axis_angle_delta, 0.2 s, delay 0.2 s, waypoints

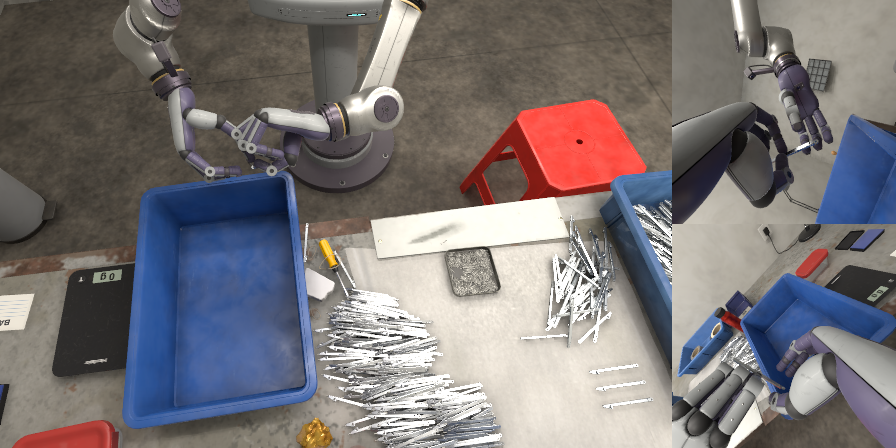R 741 -115 928, 18 89 -43, 79 -39 -47, 34, tips 17 27 136, 25 77 138, 5 77 138, -14 75 134. L 774 -91 945, 69 -58 -44, 21 74 -64, 0, tips 18 -41 113, 23 -56 114, 6 -33 87, -11 -28 77. Camera 1131 94 1488, -43 -4 -90, -6 100 -2

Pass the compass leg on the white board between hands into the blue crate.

right position: 0.4 1.1 -0.5; rotation: -0.90 -0.28 -0.32 3.1; gripper: 2.3; thumb: 0.0 0.6 -0.1; index: -0.1 -0.6 0.0; middle: 0.0 -0.6 0.0; ring: 0.1 -0.6 0.0
left position: 0.0 0.0 0.0; rotation: 0.43 -0.21 0.88 0.6; gripper: 0.0; thumb: 0.0 -0.2 -0.2; index: 0.0 0.3 -0.2; middle: 0.0 0.0 0.0; ring: 0.0 0.0 0.0
